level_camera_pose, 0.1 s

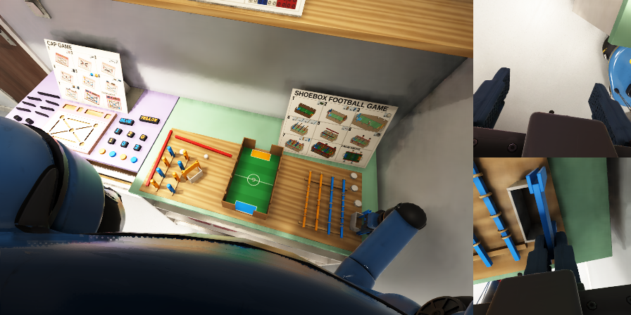R 492 836 143, 0 100 0, 94 0 -35, 11. L -617 729 334, 0 100 0, 96 0 -28, 94. Base. Camera 909, 0 88 48, 100 0 0
R623709286500600500594500465011 L346682334500600500596500472094 B500500500

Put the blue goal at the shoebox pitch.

R623708286500600500594500466000
